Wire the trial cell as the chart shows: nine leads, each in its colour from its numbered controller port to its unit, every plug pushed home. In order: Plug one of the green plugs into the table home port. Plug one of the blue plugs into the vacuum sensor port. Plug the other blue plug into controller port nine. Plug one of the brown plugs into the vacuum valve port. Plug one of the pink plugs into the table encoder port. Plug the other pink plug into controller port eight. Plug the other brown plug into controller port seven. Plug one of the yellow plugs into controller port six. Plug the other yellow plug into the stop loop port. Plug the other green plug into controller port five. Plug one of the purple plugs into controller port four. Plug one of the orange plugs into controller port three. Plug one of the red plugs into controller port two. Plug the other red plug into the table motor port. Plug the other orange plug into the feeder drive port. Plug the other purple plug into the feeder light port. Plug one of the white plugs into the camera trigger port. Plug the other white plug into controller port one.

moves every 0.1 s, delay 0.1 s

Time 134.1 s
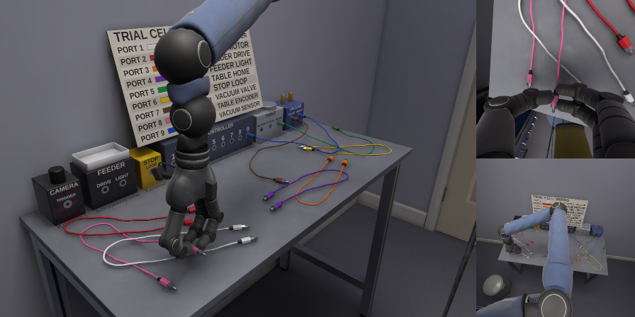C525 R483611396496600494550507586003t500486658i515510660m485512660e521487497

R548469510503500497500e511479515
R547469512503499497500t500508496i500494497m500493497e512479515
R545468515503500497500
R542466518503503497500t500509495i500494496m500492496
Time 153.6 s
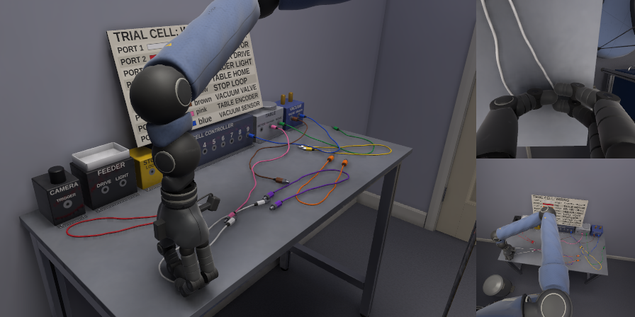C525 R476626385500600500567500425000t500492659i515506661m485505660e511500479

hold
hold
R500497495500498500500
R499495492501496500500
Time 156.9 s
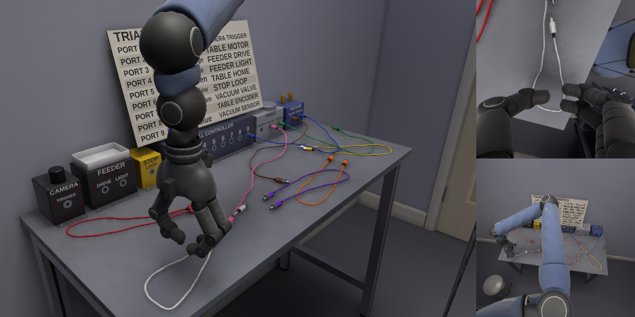C525 R480608396500600500587500451017t500479659i515519660m485519660e514478488

R518497550500501500500e533496543
R518499549e534497541
R518501548e534497538
R517501547
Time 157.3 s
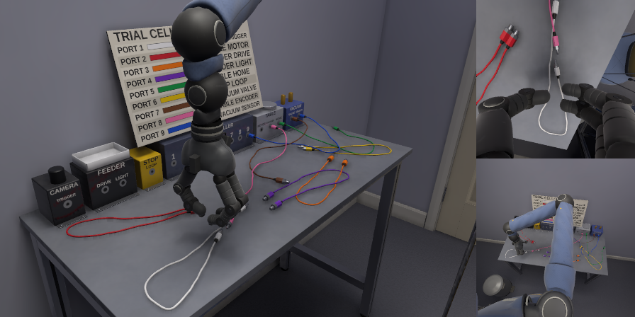C525 R488608418500600499587500451017t500479659i515519660m485519660e529475506

R515505543501501500500e534507533
R514509536e532515529
R509508525
R506508516
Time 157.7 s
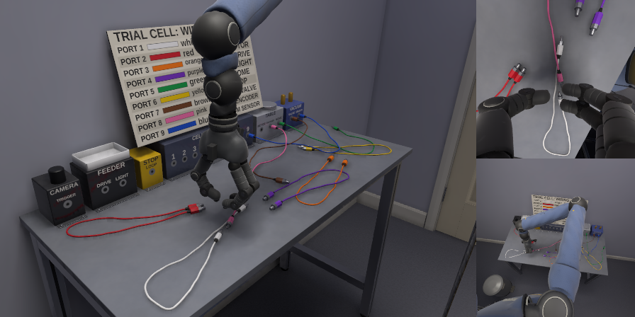C525 R493611434500600500587500450017t500479659i515519660m485519660e542479519

R503505508
R502502502
R501500499
hold
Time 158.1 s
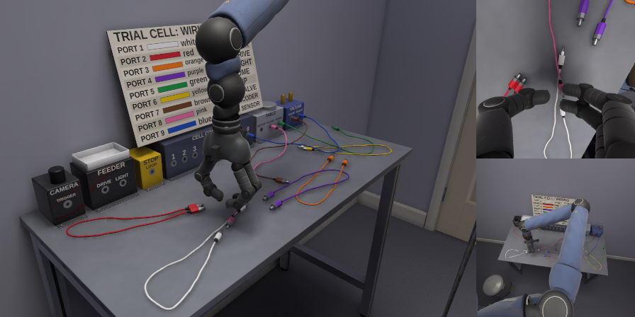C525 R494613437500600500587500450017t500479659i515519660m485519660e544480520

hold
R504506495503490498500
R507513491505480497500
R506515491505482498500
R504515494503488499500
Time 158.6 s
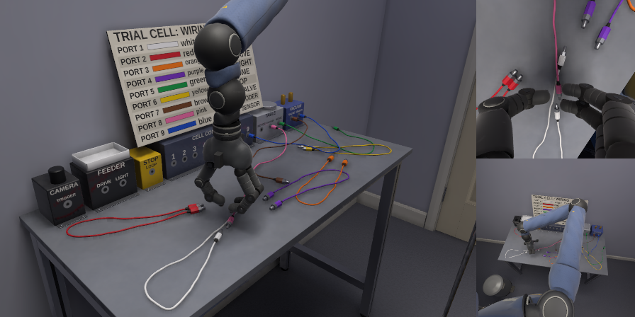C525 R496617435502600505594500467017t500479659i515519660m485519660e538482515

R503513497502494499500
R502511499501498500500
R501508500
R501505499e500502500
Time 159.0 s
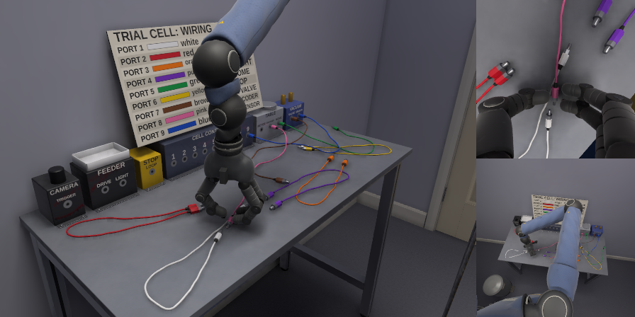C525 R497623434502600507597500474017t500479659i515519660m485519660e536485513

R504501498
R507499497
R511499496
R513499495
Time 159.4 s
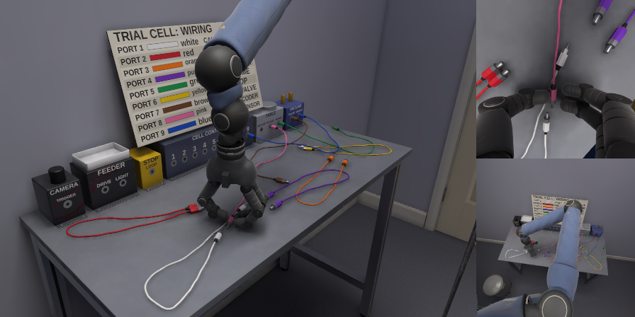C525 R499624434502600507597500474017t500479659i515519660m485519660e536485513

R513498495t500501500
R512498496
R509499497
R506499497
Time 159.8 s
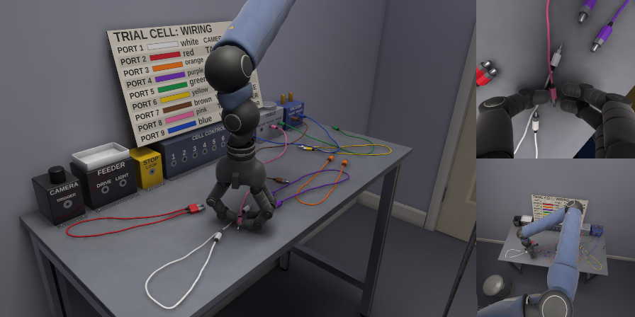C525 R504624432502600507597500474016t500480659i515519660m485519660e537486514

R503499498
R501499499
R499499503
R497499506
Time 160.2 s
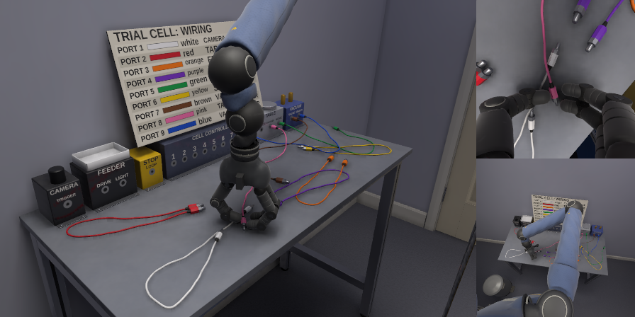C525 R505624432502600507597500474016t500480659i515519660m485519660e537486514

R498501505
R500502501
hold
R500500498
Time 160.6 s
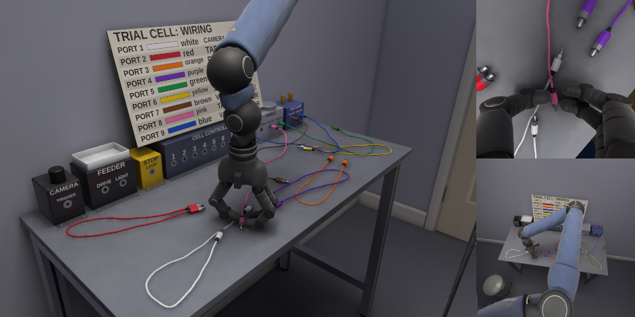C525 R504625434502600507597500474016t500480659i515519660m485519660e538486515

hold
hold
Rt500499500
hold
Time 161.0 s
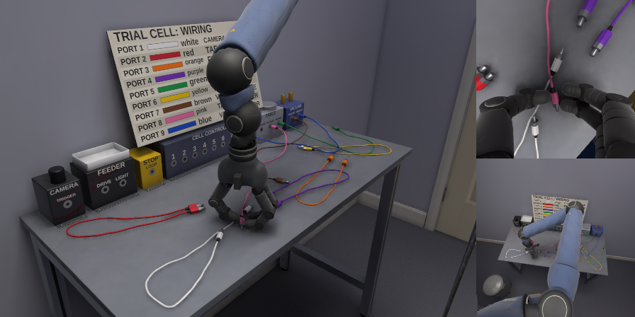C525 R504625434502600507597500474016t500480659i515519660m485519660e538486515

hold
hold
hold
R500499500500493500500
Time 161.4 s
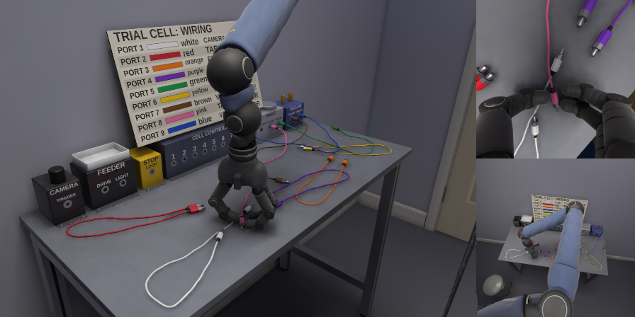C525 R504625434502600507597500474017t500480658i515519660m485519660e538486515

R499499501499486500500
R499498501499484500500e504495504
R500498501499485500500
R500499500500490500500t500500501
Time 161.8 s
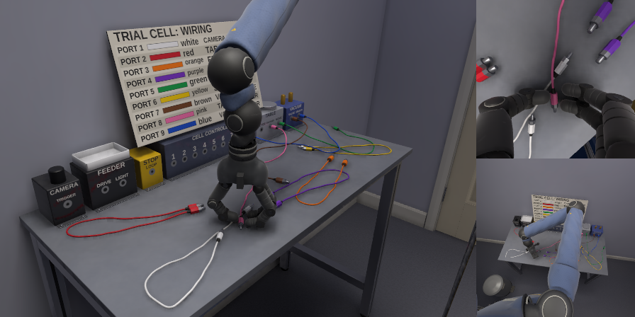C525 R503625435501600506600500494017t500480658i515519660m485519660e539485516

hold
hold
hold
hold
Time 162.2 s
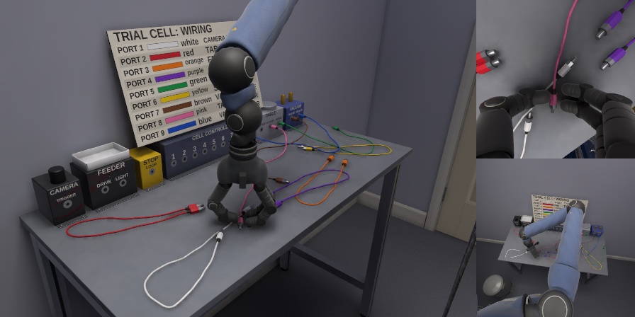C525 R503625435500600506600500499016t500480659i515519660m485519660e539485516

hold
R500499499497500500500t500505500i500495500m500495500
R498499500494500500500
R499499500495500500500i500495500m500495500
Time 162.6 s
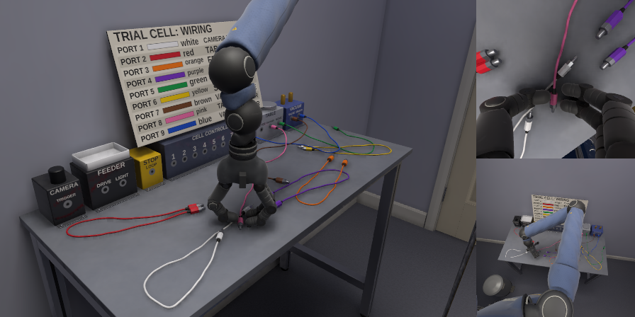C525 R503625435500600503600500499012t500482659i515517660m485517660e542485518

Rt500504500i500495500m500495500
Rt500499500i500495500m500495500
Ri500495500m500500499
Ri500494499m500501499
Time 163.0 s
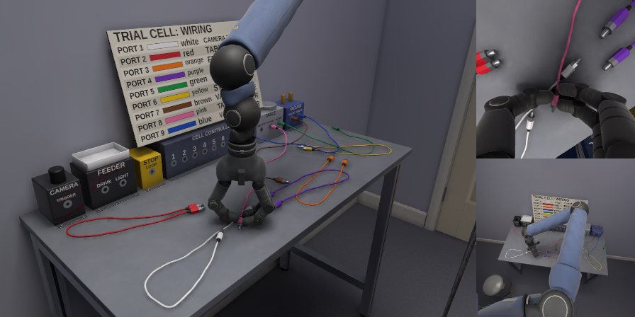C525 R503625435500600500600500500005t500485659i515512661m485512661e543485519

Ri500494500
Ri500497499
Rt500504498i500498498m500497499
R500497499
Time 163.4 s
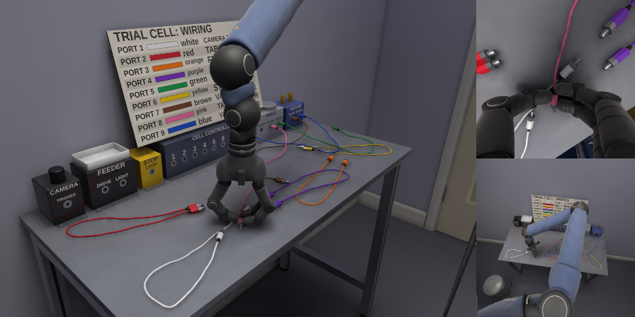C525 R503625435500600500600500499005t500483659i515508661m485514660e544485519

R501496499i500498498
R501494500
R502490501t500504498m500497499
R503483502i500497498
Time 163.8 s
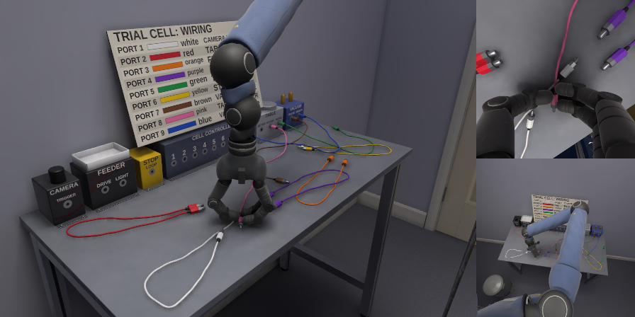C525 R503623436500600500600500499003t500485658i515508660m485512660e544484520

R504476504t500505498i500496498m500496499
R508470509e514478511
R513465516500502500500
R518462523500510500500t500507497i500494497m500495497
